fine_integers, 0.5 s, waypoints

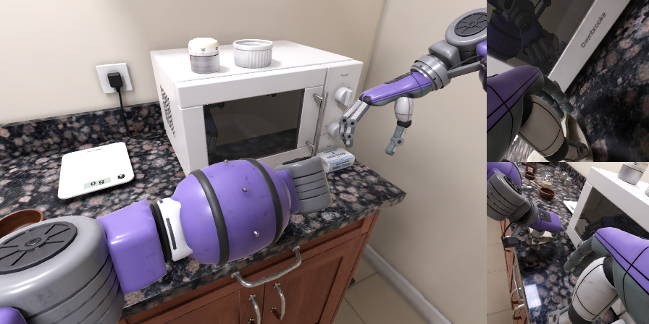R 446 -430 172, -15 23 -96, 64 77 9, 59, tips 15 9 124, 21 84 125, 4 84 126, -13 84 122. L 529 -174 30, 22 38 -90, -97 6 -22, 46, tips 18 -16 125, 21 -77 125, 4 -76 126, -13 -77 122. Camera 170 -37 413, 75 -35 -56, -42 -91 0
44603,-42993,17223,-9710,-27461,-2488,5933,1483,947,12444,2111,8396,12534,378,8363,12560,-1260,8390,12167,52905,-17391,3049,-18891,19217,1618,4590,1780,-1557,12505,2107,-7667,12515,356,-7627,12553,-1254,-7660,12171

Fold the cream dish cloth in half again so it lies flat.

44600,-42996,17219,-9709,-27462,-2486,5944,1491,1041,12445,2107,8322,12534,377,8350,12557,-1263,8376,12166,52167,-17077,3073,-20056,19653,2203,4430,1565,-1670,12400,2105,-7677,12515,357,-7622,12557,-1253,-7649,12171
